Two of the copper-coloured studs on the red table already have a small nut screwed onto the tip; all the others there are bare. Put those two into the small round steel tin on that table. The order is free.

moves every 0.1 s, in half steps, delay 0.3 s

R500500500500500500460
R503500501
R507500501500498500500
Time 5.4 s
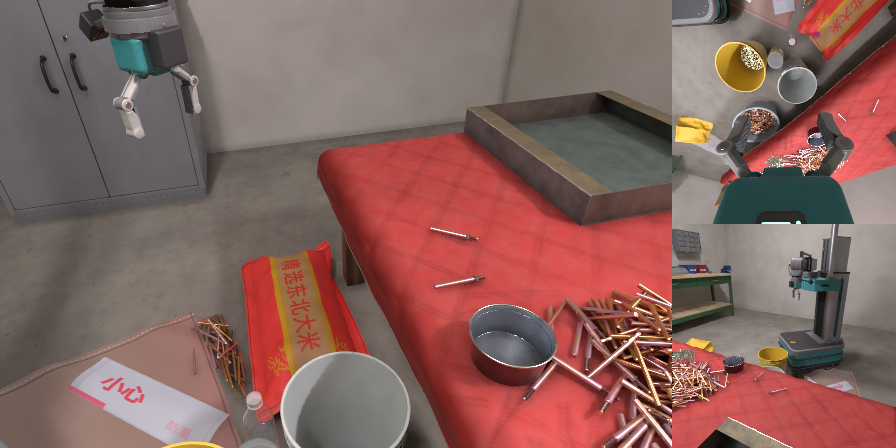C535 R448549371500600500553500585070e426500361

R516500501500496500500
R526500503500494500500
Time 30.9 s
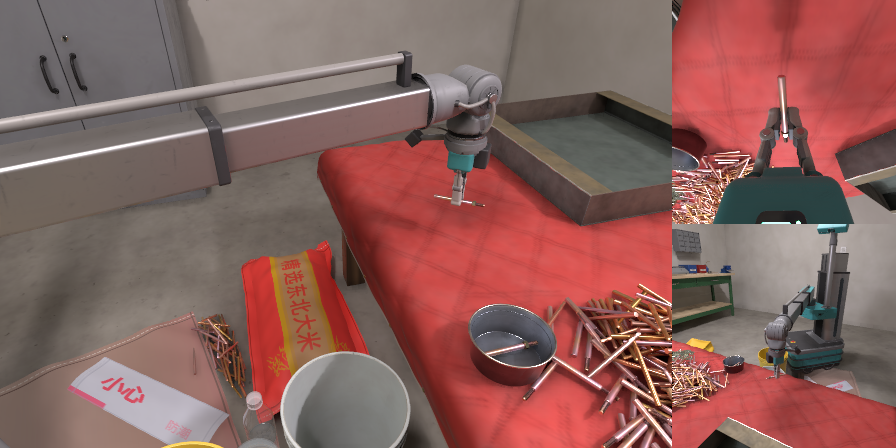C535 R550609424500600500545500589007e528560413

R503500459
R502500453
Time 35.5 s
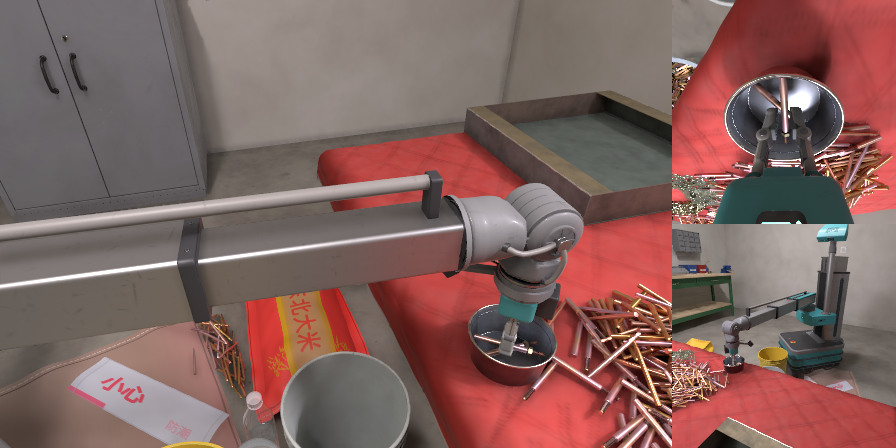C535 R553622352500600500545500589016e528574347

hold
hold
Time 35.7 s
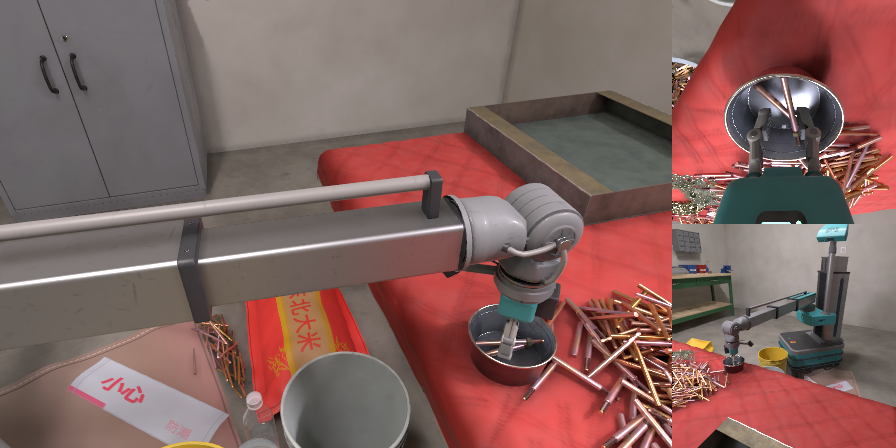C535 R553622352500600500545500589030e528574347

hold
R500496500
R500486500e500488500
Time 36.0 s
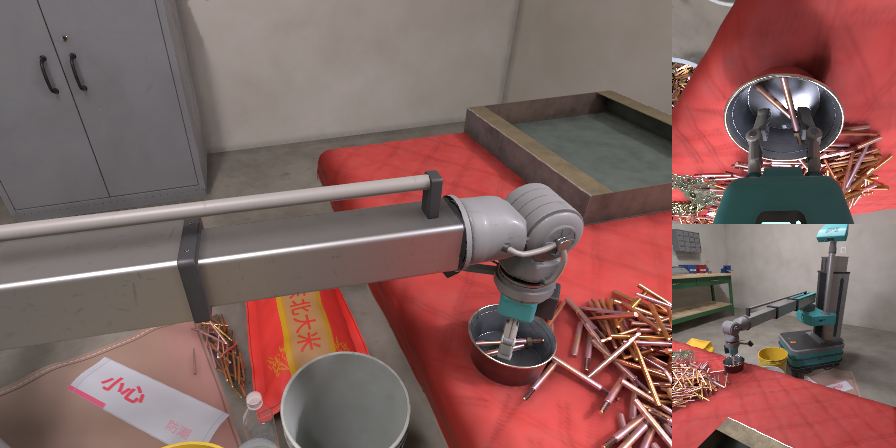C535 R553622352500600500545500589030e528574347

R498472501e500472500
R498456501e500462500
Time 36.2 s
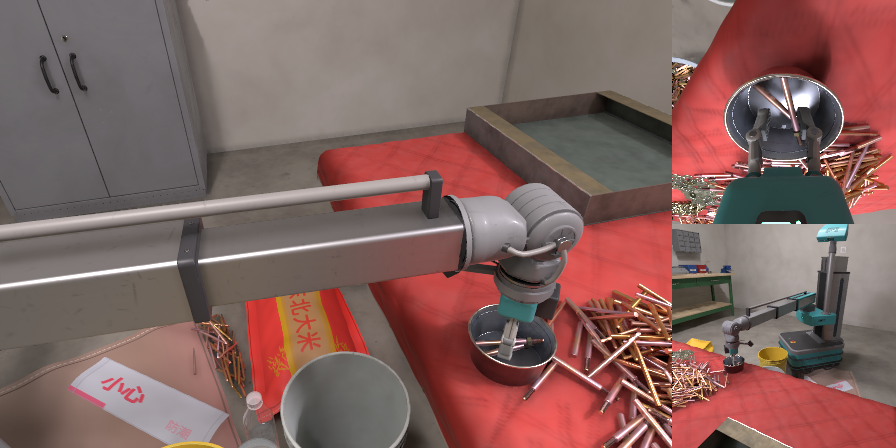C535 R553622352500600500545500589030e528574347

R500446500e500456500
R500442500e502456499
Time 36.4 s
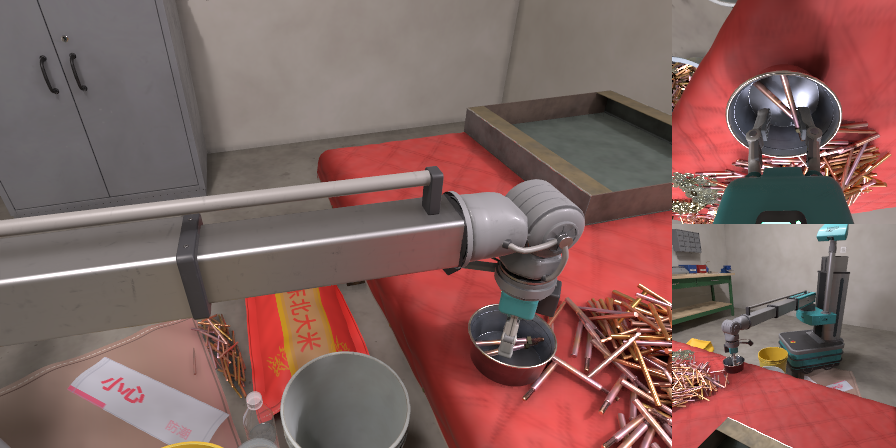C535 R553620352500600500545500589030e528572347

R500444500e499456498
R500442500e500458500
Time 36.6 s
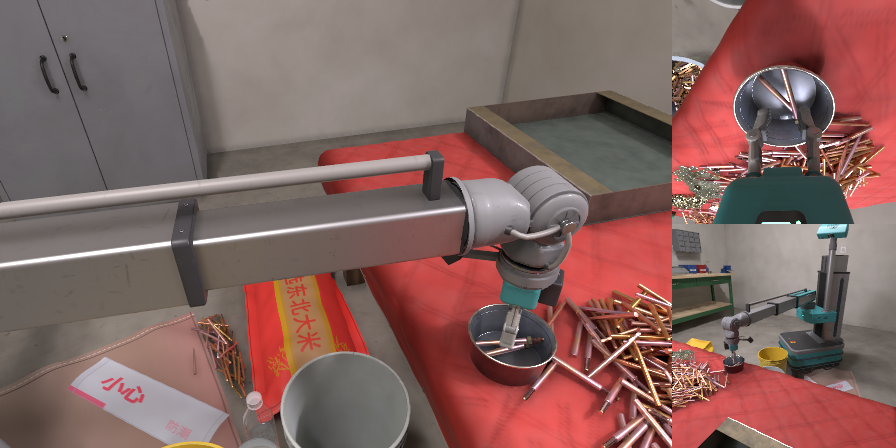C535 R553616352500600500545500589030e528568348

R500444500e500458500
R500444500e500458500
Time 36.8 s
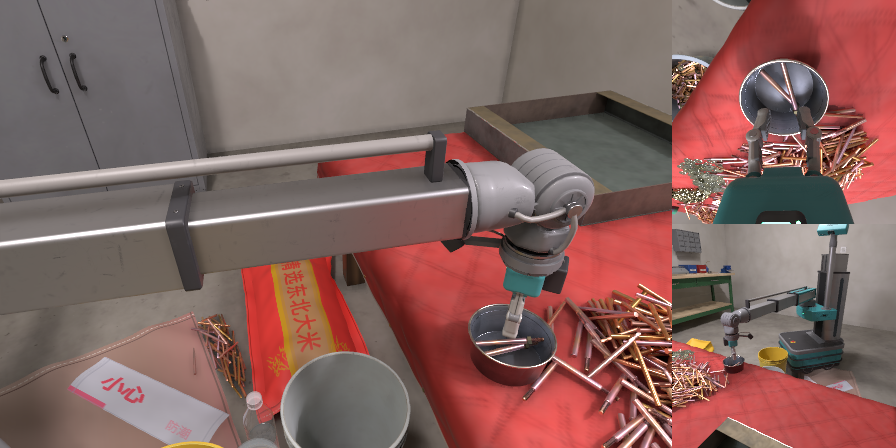C535 R553611352500600500545500589030e528563348

R500446500e500458500
R500454500e499458498
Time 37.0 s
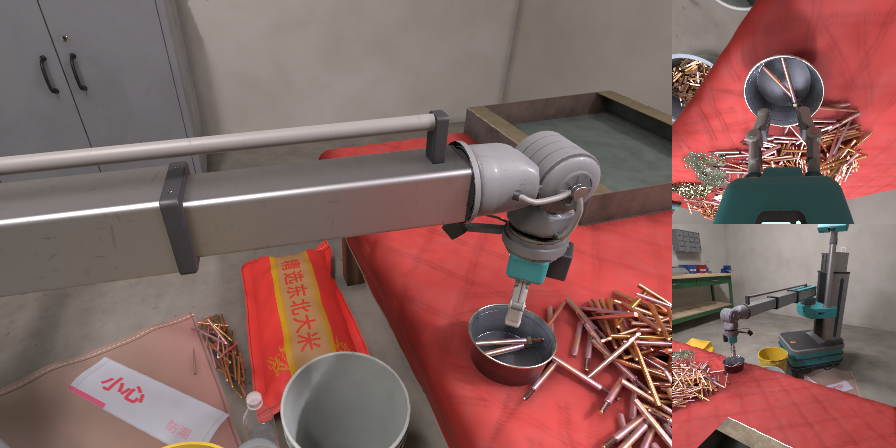C535 R553607352500600500545500589030e528558348

R500470500e499470498
hold
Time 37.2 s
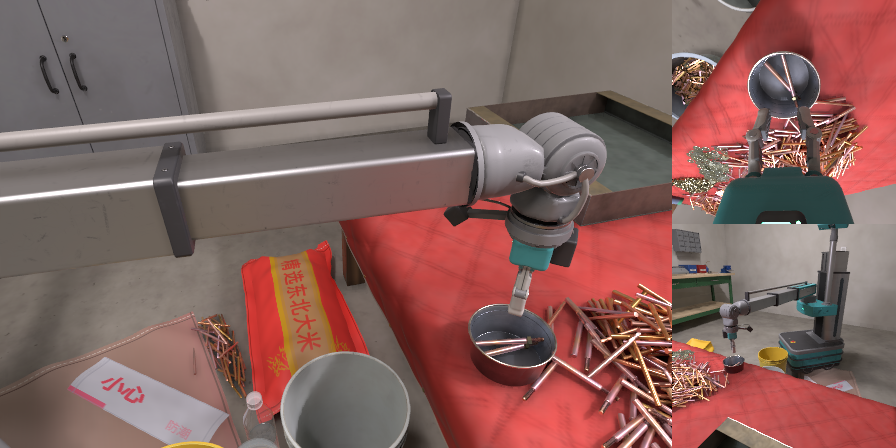C535 R553601352500600500545500589030e528553348

hold
hold
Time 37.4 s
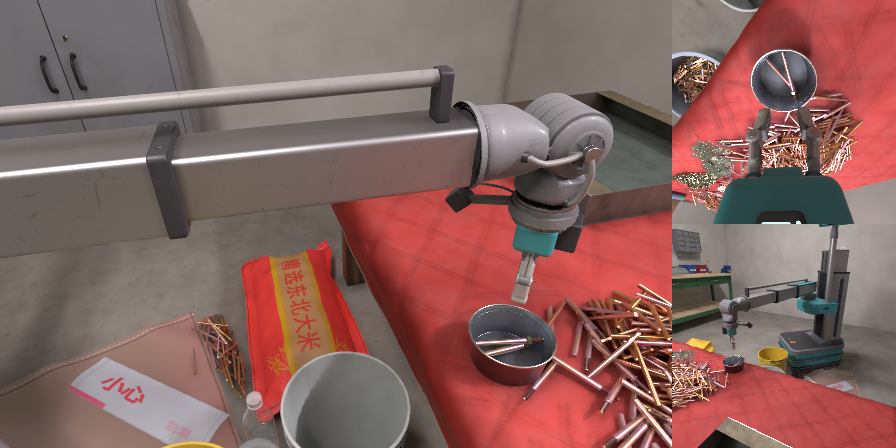C535 R553596352500600500545500589030e528548348

hold
R492500497500500500540
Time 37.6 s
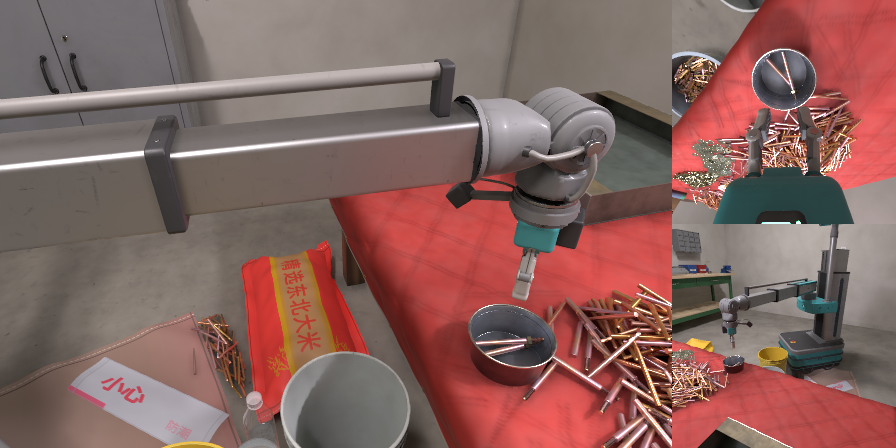C535 R553596352500600500545500589030e528547348

R482500495
R469500495
R456500492
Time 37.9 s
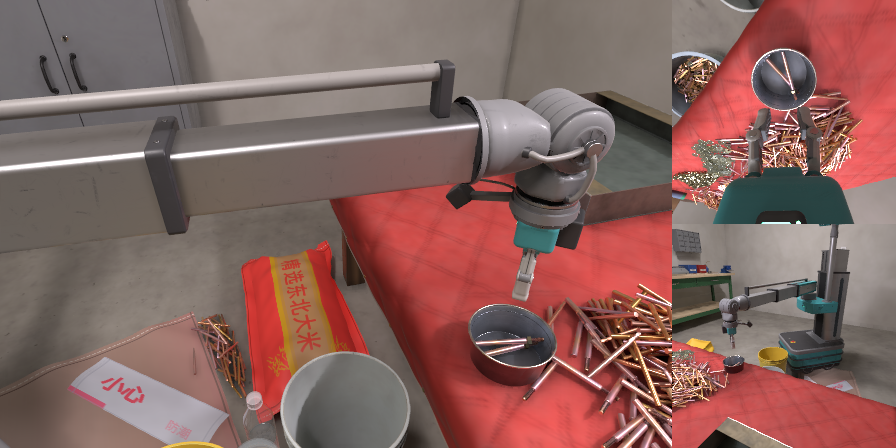C535 R553596352500600500545500589030e528547348

R444498489
R437498488
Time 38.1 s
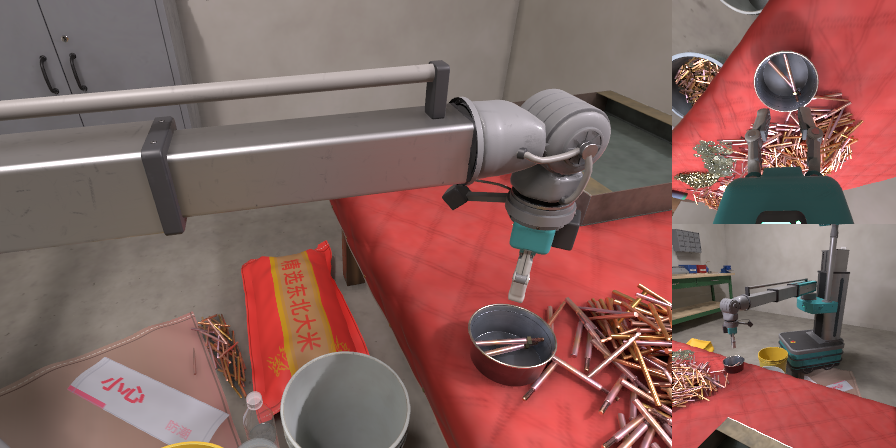C535 R551596351500600500545500589034e526547347

R435500489
R435500489
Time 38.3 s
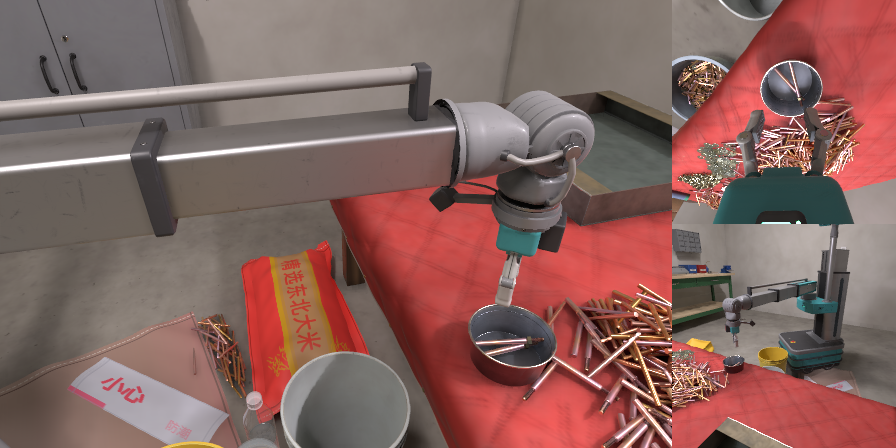C535 R548596351500600500545500589044e522547346

R436500486
R435498484
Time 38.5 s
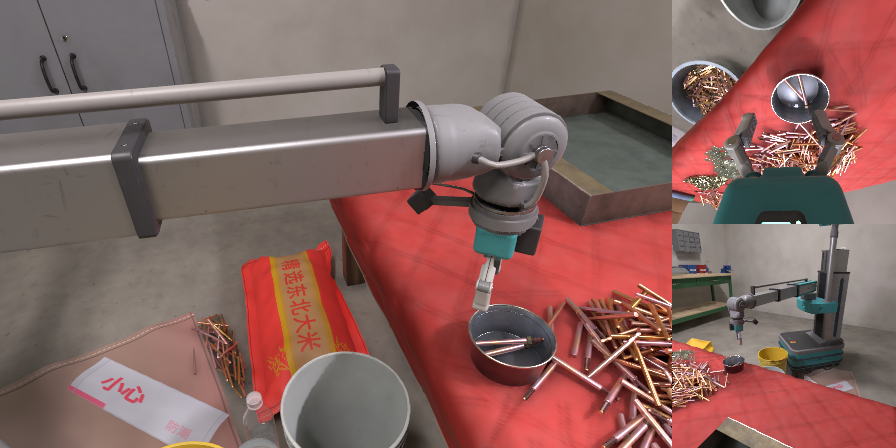C535 R539596349500600500545500589065e514547345

R442500485
R451500490
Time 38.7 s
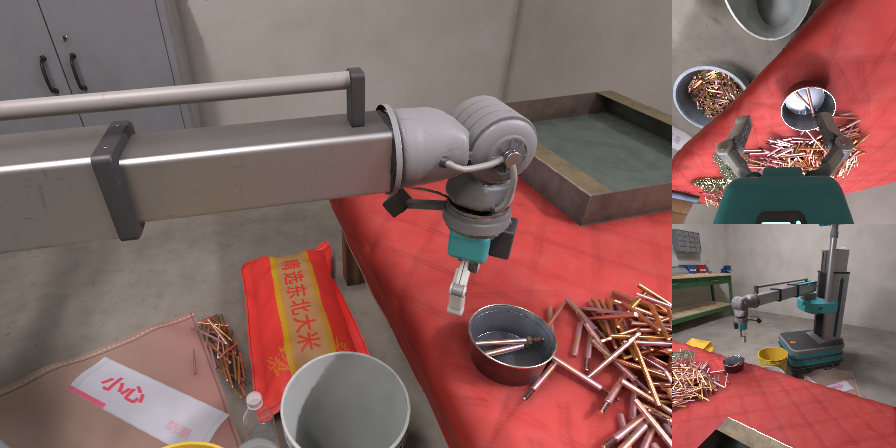C535 R532596348500600500545500589070e507547344

R464500495
R479500497
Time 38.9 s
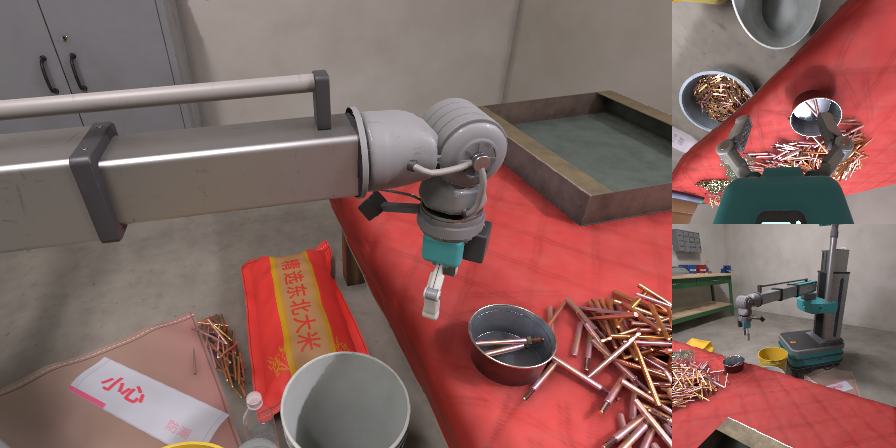C535 R527596347500600500545500589070e500547342

R490500498
hold
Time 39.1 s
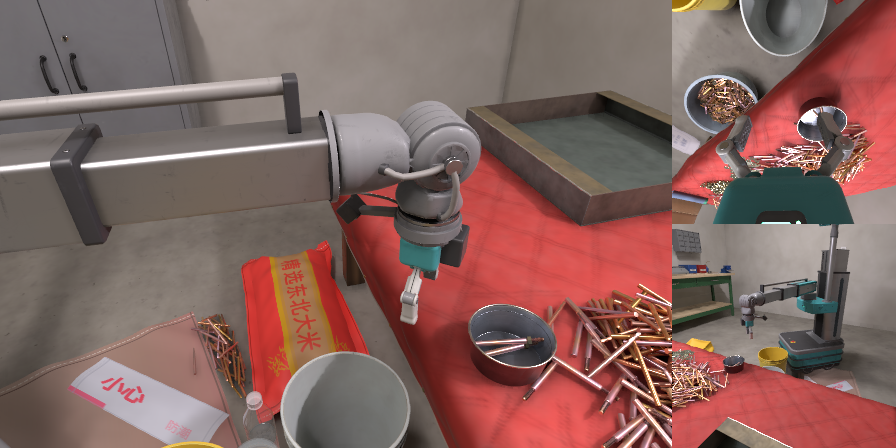C535 R519596346500600500545500589070e494547341

hold
hold
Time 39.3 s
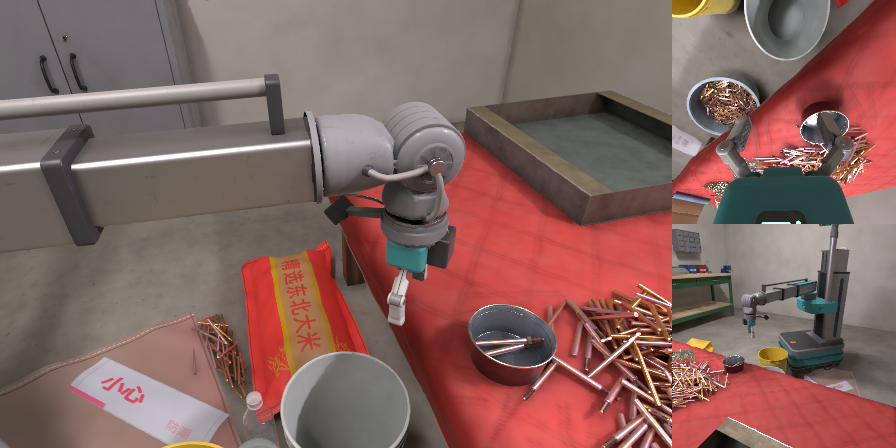C535 R516596345500600500545500589070e492547341

hold
hold
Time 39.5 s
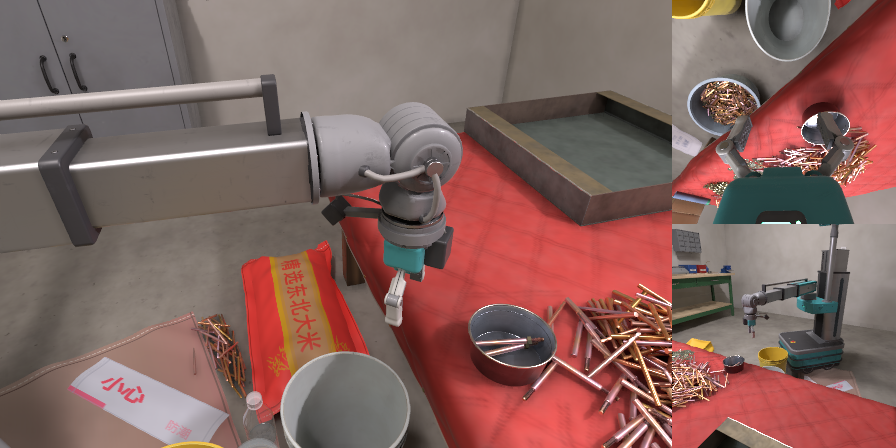C535 R516596345500600500545500589070e491547341

hold
hold
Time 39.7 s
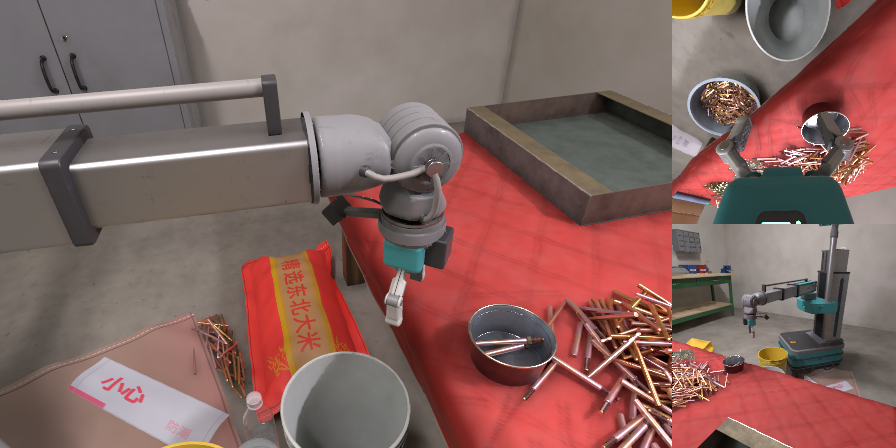C535 R516596345500600500545500589070e491547341

hold
hold
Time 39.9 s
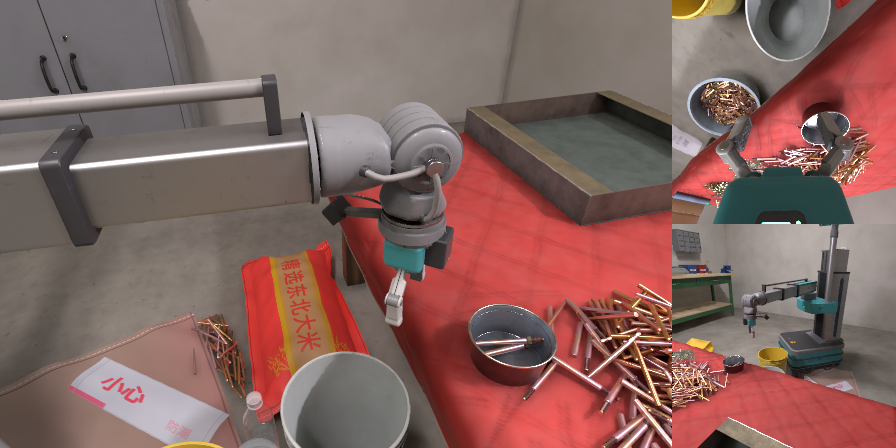C535 R516596345500600500545500589070e491547341

hold
hold
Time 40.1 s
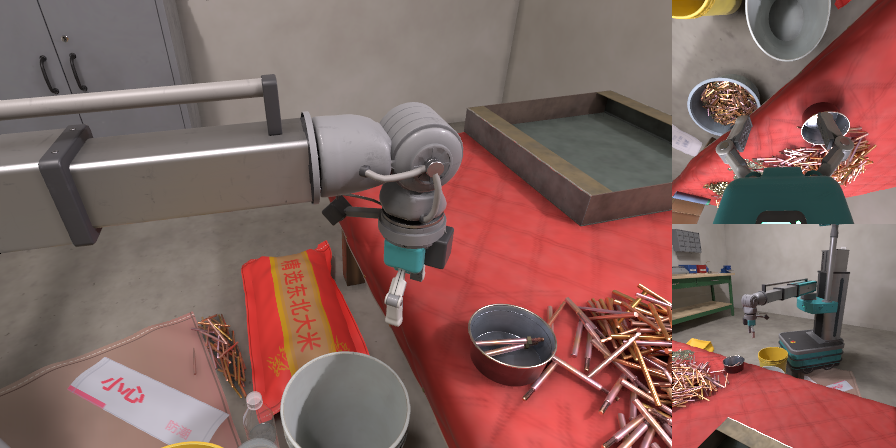C535 R516596345500600500545500589070e491547341

done
